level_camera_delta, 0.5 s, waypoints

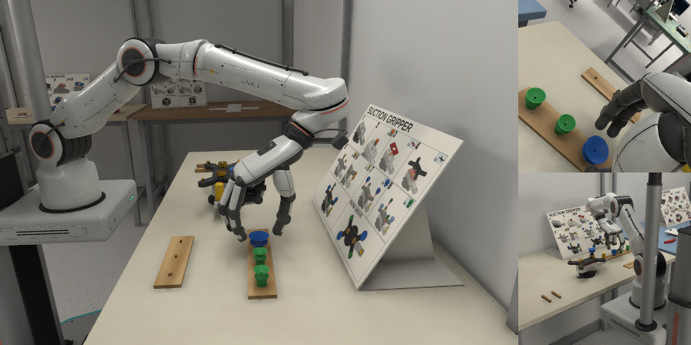R -8 347 681, -5 100 -1, -98 -5 -21, 55, tips 21 28 176, 34 104 178, 9 105 177, -14 57 93, -30 55 84. Base. Camera 1253, -1 31 95, 100 2 0

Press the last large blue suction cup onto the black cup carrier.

R500518500500500500499t500501500i500498500m500499500r500500500l500500500 B500500500
